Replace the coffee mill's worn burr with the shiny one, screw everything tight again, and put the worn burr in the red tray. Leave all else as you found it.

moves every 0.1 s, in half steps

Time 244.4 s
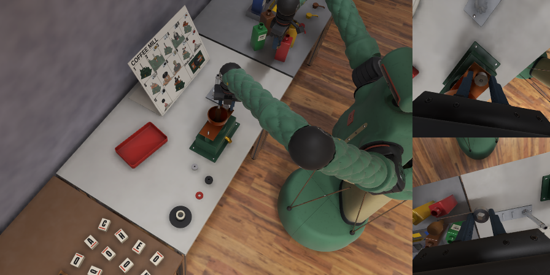C559 R593791538500600500450500414033e664773635 L538816469500600500599500488036e586709363

L502498498500584500500e460552479
L502498498500588500500
L502496498500588500500e464550481
L502498498500588500500
L502498498500582500500e469546488
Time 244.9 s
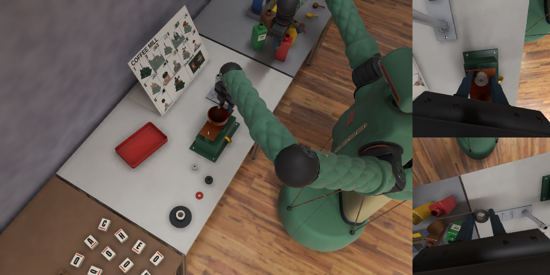C559 R593791538500600500450500414033e664773635 L538817469500600500560500420036e578721355

L502498496500572500500
L500496498500558500500
L500498498500540500500
L502498498500518500500
hold
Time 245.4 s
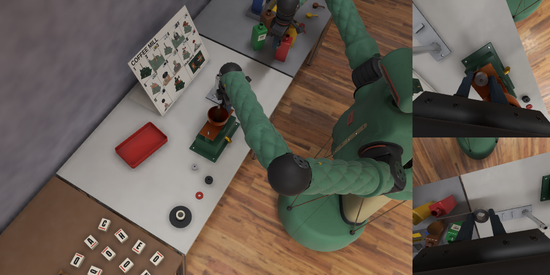C559 R593791538500600500450500414033e664774635 L538817469500600500526500403036e574728352

hold
hold
L502498498502500500464
hold
L501498496500500500500
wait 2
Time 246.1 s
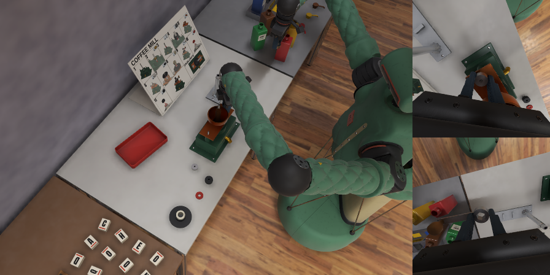C559 R593791538500600500450500414033e664774635 L538817469500600500526500403026e574728352

hold
L500498498500492500500e496496514
L500498498500474500500
L500498498500454500500
L500498498500438500500e509478523
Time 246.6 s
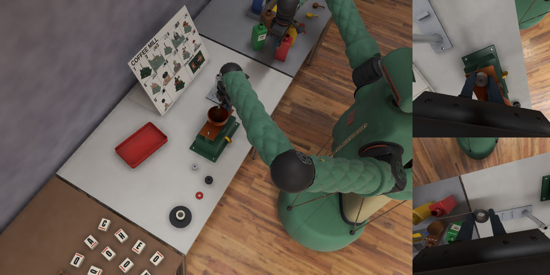C559 R593791538500600500450500414033e664773635 L538817469500600500543500410026e575725353

L502498498500426500500
L502498498500414500500e516466532
L502498496500410500500
L502498496500412500500e521464537
L502498496500414500500
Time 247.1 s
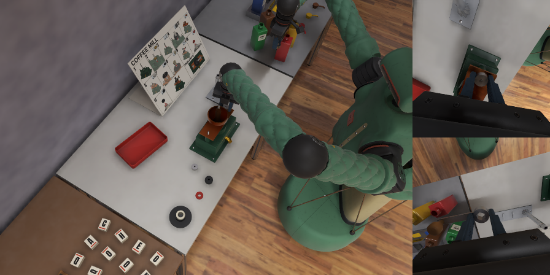C559 R593792538500600500450500414033e664774635 L538817469500600500596500472026e582714359

L502498496500418500500
L502498496500426500500e517470540
L502498496500442500500
L502498496500460500500
L502498496498482500500
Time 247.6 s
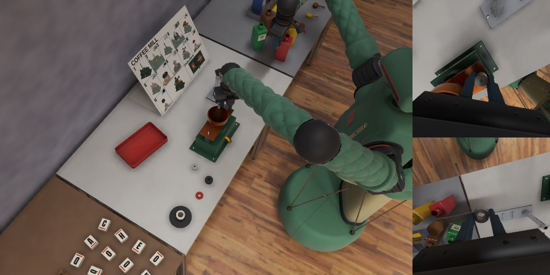C559 R593791538500600500450500414033e664773635 L538816469500600500597500524026e589706365

hold
hold
L502498496500500500500
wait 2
L502498496500500500514
L502498496500500500510
hold
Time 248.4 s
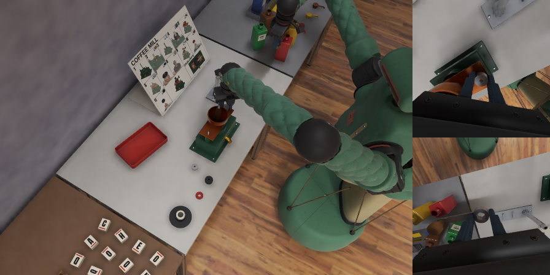C559 R593791538500600500450500414033e664773635 L538817469500600500597500526038e589705366

hold
hold
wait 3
L502496498500510500500
L502496498500526500500
L500498498500546500500e473530492
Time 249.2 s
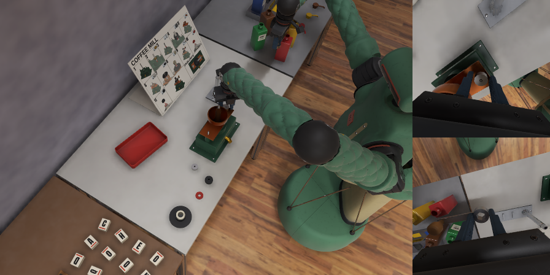C559 R593791538500600500450500414033e664773635 L538816469500600500598500517036e588707365

L500498498500562500500
L502498498500574500500
L502498498500584500500e460550479
L502498498500588500500
L502496498500588500500e464550481
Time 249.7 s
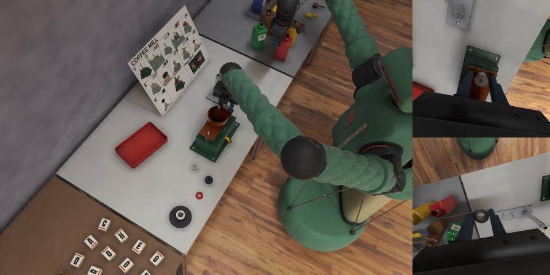C559 R593791538500600500450500414033e664773635 L538817469500600500590500457036e580717358

L502498498500586500500
L502496498500582500500e469546488
L502498496500572500500
L502498496500558500500e478532495
L500498498500540500500
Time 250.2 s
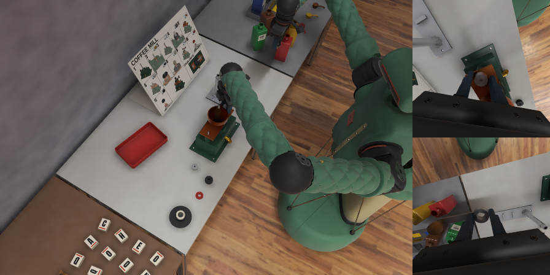C559 R593791538500600500450500414033e664774635 L538817469500600500533500406036e575727352

hold
L502498498
L502498496500500500500
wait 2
L502498498500500500464
hold
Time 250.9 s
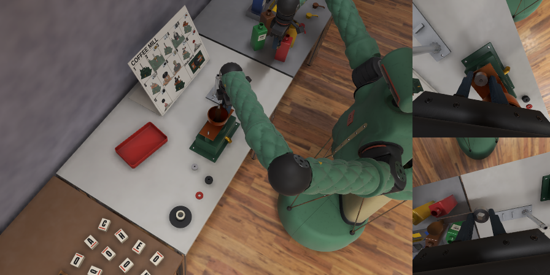C559 R593791538500600500450500414033e664773635 L538817469500600500525500403036e574728352

hold
L502496498
hold
hold
L502496498502492500500
L502496498502474500500
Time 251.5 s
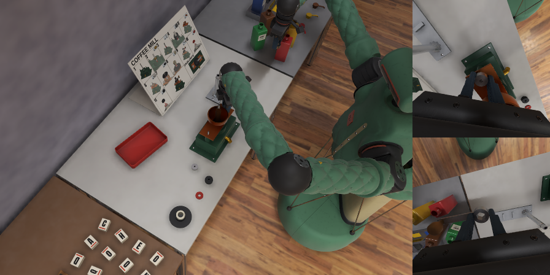C559 R593791538500600500450500414033e664774635 L538817469500600500530500405026e574727352

L502496498502454500500e504486519
L502496498502438500500
L502496498502426500500e513472526
L502496498500416500500
L502496498500410500500e518464533
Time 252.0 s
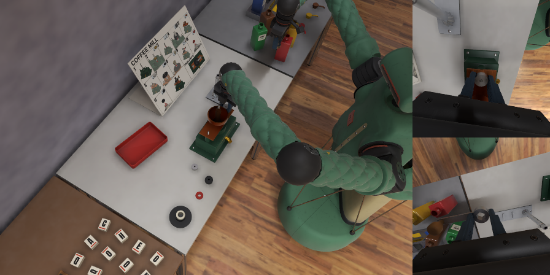C559 R593791538500600500450500414033e664773635 L538817469500600500577500436026e579719356

L502496498500412500500
L502496498500414500500e521464537
L502496498500420502500
L502496498500428502500
L502496498500442500500e514478532
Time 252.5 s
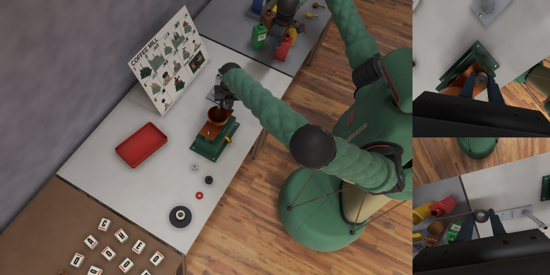C559 R593791538500600500450500414033e664774635 L538817469500600500599500513026e586709363

L502496496500460500500
L502496496500480500500
hold
hold
hold
L502496498500502500514
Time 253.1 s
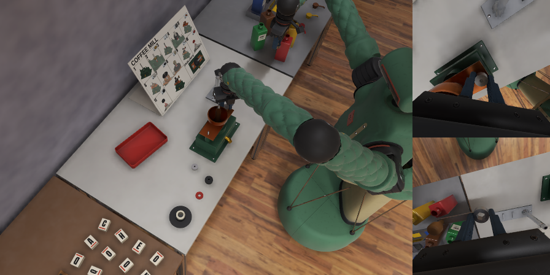C559 R593791538500600500450500414033e664773635 L538817469500600500597500526026e589706366

L502496498500502500510
hold
hold
hold
hold
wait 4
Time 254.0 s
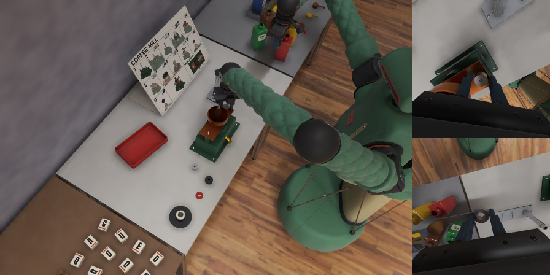C559 R593791538500600500450500414033e664774635 L538816469500600500597500525036e589706366

L502496498500508502500
L502496498500524502500
L502498496500544500500
L501500496500562498500e464540481
L501500496500576498500
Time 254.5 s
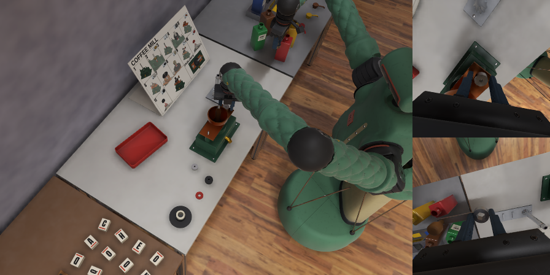C559 R593791538500600500450500414033e664773635 L538816469500600500599500488036e585710362

L502498498500582500500e462548479
L502496498500588500500
L502496498500590500500e464552481
L502498498500586500500
L502498498502582500500e469546488
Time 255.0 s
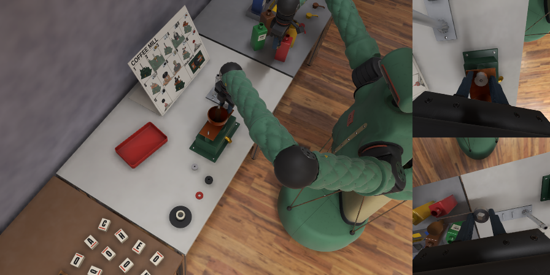C559 R593791538500600500450500414033e664774635 L538816469500600500559500419036e578722355

L502498498500570500500
L502496496500556500500
L502498498500540500500
L502498498500518500500
hold
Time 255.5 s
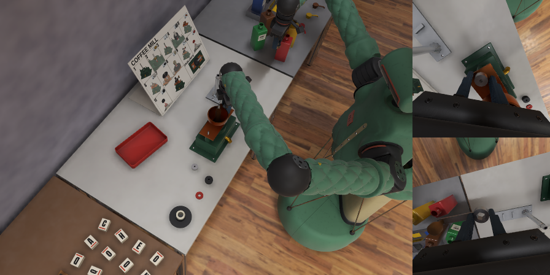C559 R593791538500600500450500414033e664774635 L538816469500600500526500403036e574728352

L500496498500500500500
hold
hold
L502498496500500500464
hold
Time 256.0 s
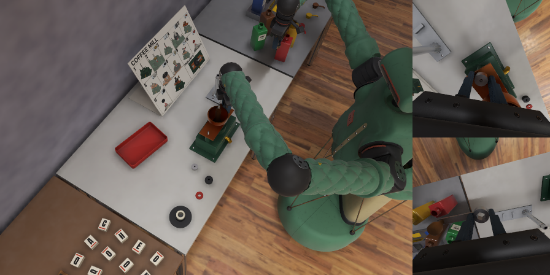C559 R593791538500600500450500414033e664774635 L538816469500600500525500403027e574728352

hold
hold
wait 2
L502496498500492500500
L502498498500474500500e500492516
L502498498500454500500
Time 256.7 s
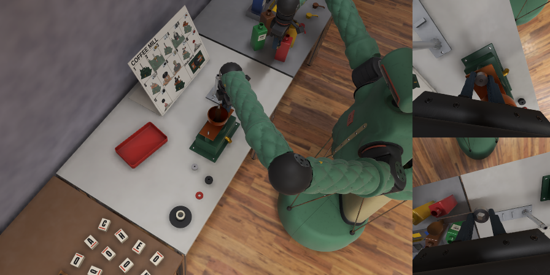C559 R593791538500600500450500414033e664774635 L538816469500600500538500407026e575727352

L502498498502436500500e509476523
L502498498502426500500
L502498498500416500500
L502498498500410500500e520464535
L502498498500410502500
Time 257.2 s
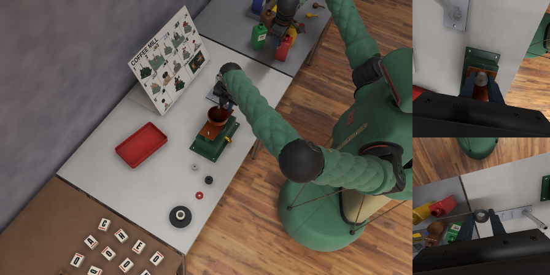C559 R593791538500600500450500414033e664774635 L538816469500600500591500458026e580717357

L502498498500414502500
L502498498500420502500e519466539
L502498498500428500500
L502498498500442500500e514476534
L502498498500460500500
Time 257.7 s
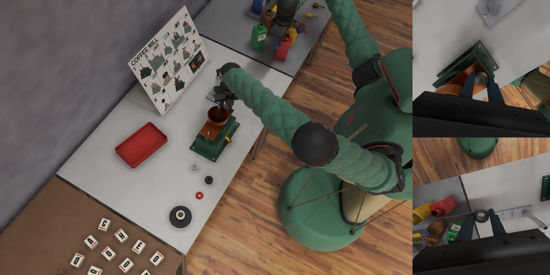C559 R593791538500600500450500414033e664774635 L538816469500600500598500521026e587707364

hold
L502498498500496500500
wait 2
L502498498500500500515
L502498498500500500510
hold
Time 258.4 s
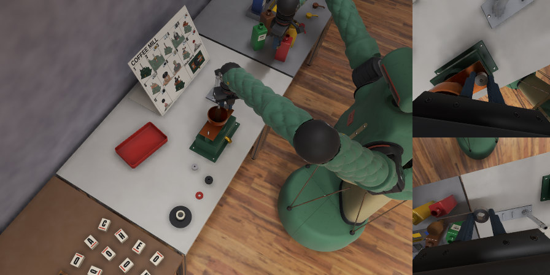C559 R593791538500600500450500414033e664773635 L538816469500600500597500526032e588706366

hold
hold
hold
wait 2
L502496498500510500500
L502496498500526500500
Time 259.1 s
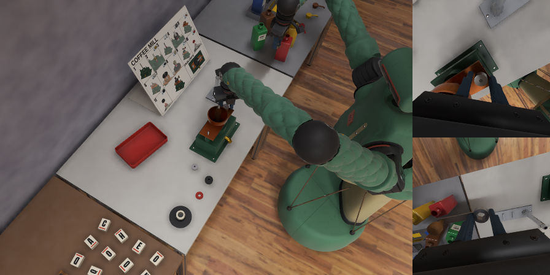C559 R593791538500600500450500414033e664773635 L538816469500600500598500521036e588706365

L501498496500544500500e475528491
L501498496500562500500
L502496498500576500500
L502498498500584500500e460550479
L502498498502586500500
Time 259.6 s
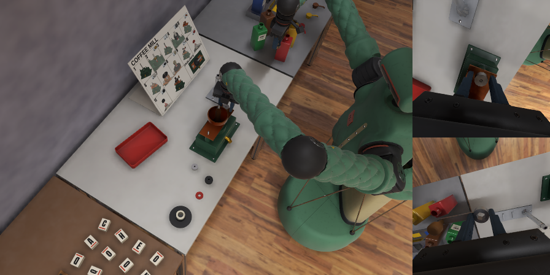C559 R593791538500600500450500414033e664773635 L538816469500600500590500457036e582715359

L502498498500588500500e464550483
L502498496500588500500
L502498498500580500500e471544490
L500498498500570500500
L502498498500556500500
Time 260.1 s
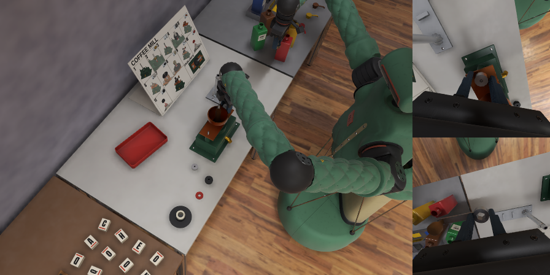C559 R593791538500600500450500414033e664774635 L538816469500600500542500409036e575726353

L502498498500540500500
L502498498e489512507
L500498498500504500500
L502496498
hold
L502496496500500500464
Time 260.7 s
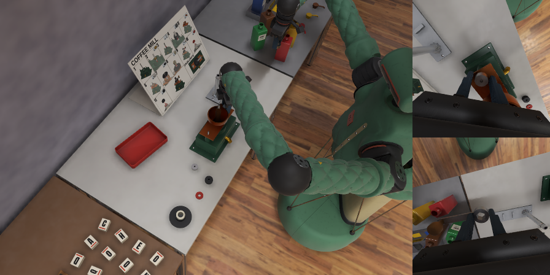C559 R593791538500600500450500414033e664774635 L538816469500600500526500403036e574728352

hold
hold
L502498498
hold
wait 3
L502498498500492500500
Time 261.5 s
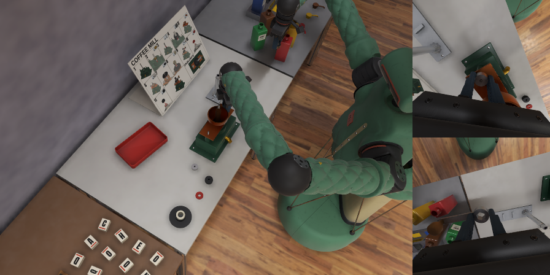C559 R593791538500600500450500414033e664774635 L538816469500600500525500403026e574728352

L502498498500474500500
L502498498500454500500
L502498498500436500500e509478523
L502498498502426500500
L502498498500418500500e516466530
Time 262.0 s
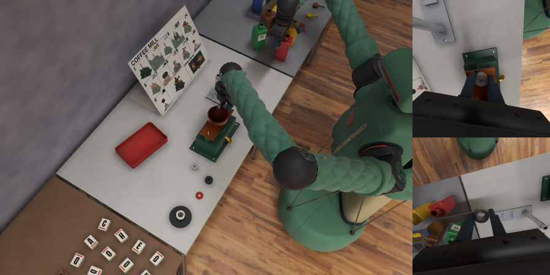C559 R593791538500600500450500414033e664774635 L538816469500600500566500425026e577722354

L502498498500412500500
L502498498500408502500e520462535
L502498498500414500500e519464537
L502498498500418500500
L502498498500428502500
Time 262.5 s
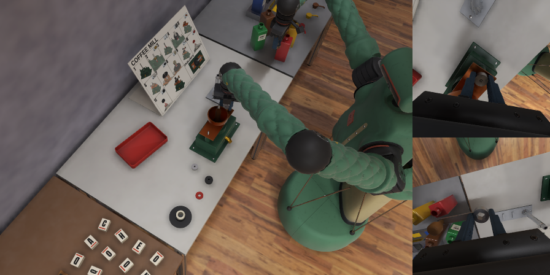C559 R593791538500600500450500414033e664773635 L538816469500600500600500495026e585711362

L502498496500442502500e514478534
L502498496500460500500
L502498496500482500500e501494522
hold
hold
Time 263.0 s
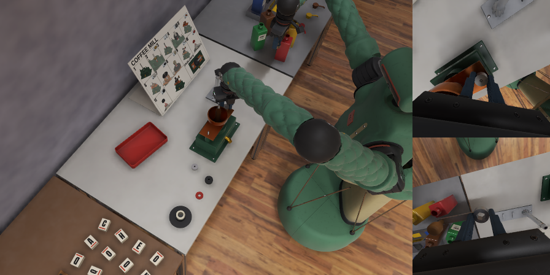C559 R593791538500600500450500414033e664773635 L538816469500600500597500526026e589705366

L502498498500500500515
L502498498500500500510
hold
hold
hold
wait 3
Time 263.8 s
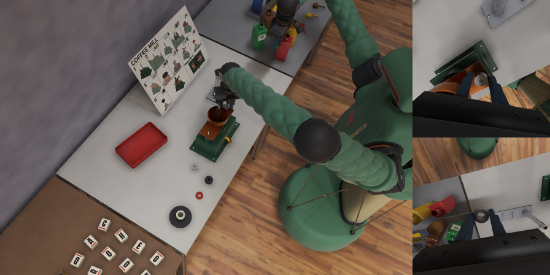C559 R593791538500600500450500414033e664773635 L538816469500600500597500526036e589706366

L502498496500502500500
L502498496500518500500
L502498498500536500500
L500498498500554500500
L501498496500568500500e466542482
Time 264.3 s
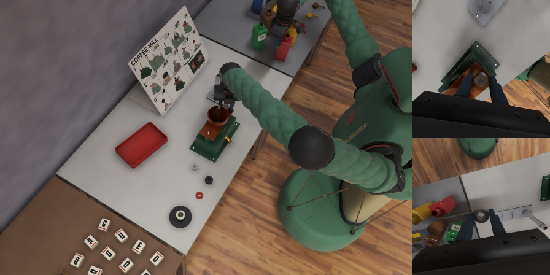C559 R593791538500600500450500414033e664773635 L538816469500600499600500501036e586710363

L502496498502580500500
L504496499500586500500e462550481
L502498498500588500500
L502498498500588500500e464550485
L501500496500586500500
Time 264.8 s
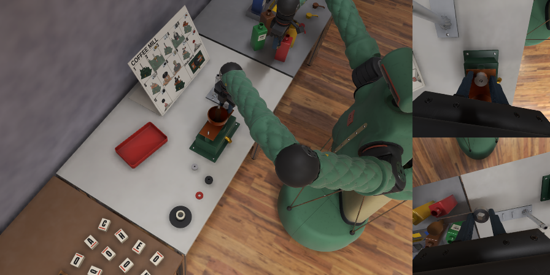C559 R593791538500600500450500414033e664773635 L538816469500600500566500424036e578721355

L500498498500578500500e471542490
L502498498500564500500
L502496498500550500500
L502498498500528500500
hold
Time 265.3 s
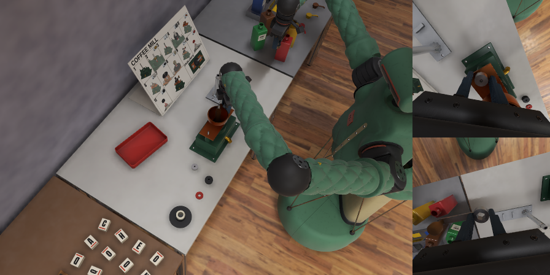C559 R593791538500600500450500414033e664773635 L538816469500600500526500403036e574728352

hold
L502496496
hold
hold
L502498498500500500464
hold
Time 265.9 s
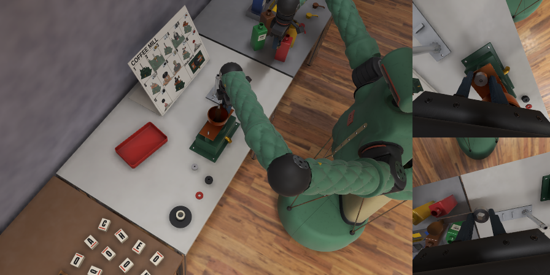C559 R593791538500600500450500414033e664773635 L538816469500600500526500403036e574728352

hold
hold
hold
hold
L501498496502492500500
L501498496502474500500e500494514
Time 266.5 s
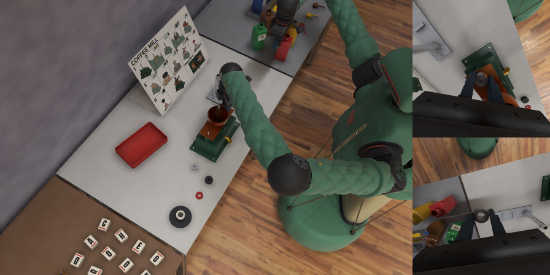C559 R593791538500600500450500414033e664773635 L538816469500600500528500404026e574728352

L501498496500454500500
L502496498500438500500
L502496498500426500500e513472526
L502496498500416500500
L502496498500412500500e518464533
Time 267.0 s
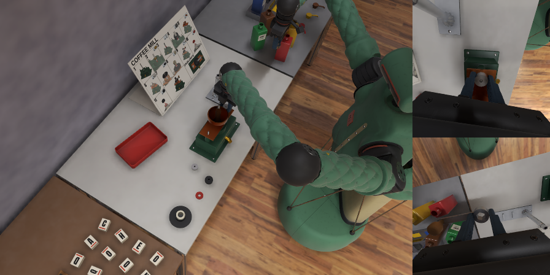C559 R593791538500600500450500414033e664774635 L538816469500600500582500443026e579720356

L502496496500412500500
L502498496500412502500e521462539
L502496496500416502500
L502496496500426500500e519468539
L502496496500442500500
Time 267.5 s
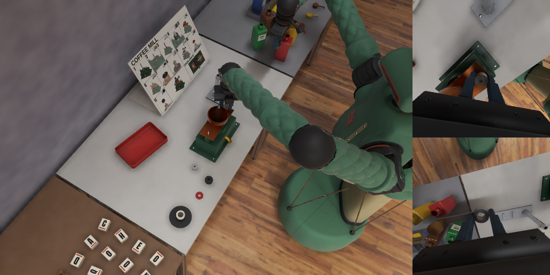C559 R593791538500600500450500414033e664773635 L538816469500600500599500513026e586709363

L502496498500462502500
L502496496500482500500
hold
hold
L502496498500500500515
L502496498500500500510
